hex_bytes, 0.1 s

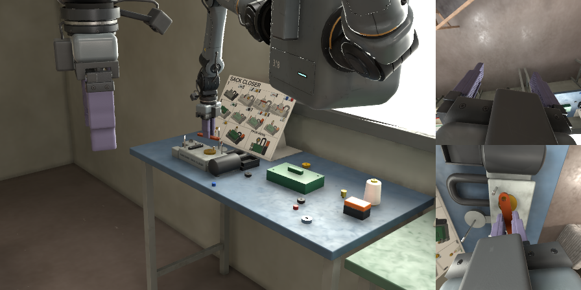R -32 603 1831, 0 100 0, -62 0 -79, 17. L -152 197 621, 0 100 0, -31 0 95, 94. Base. Camera 1550, 0 33 94, 100 -1 0

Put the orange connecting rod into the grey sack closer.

79F7D787080980D7DEFF9800800800800800800000800800800
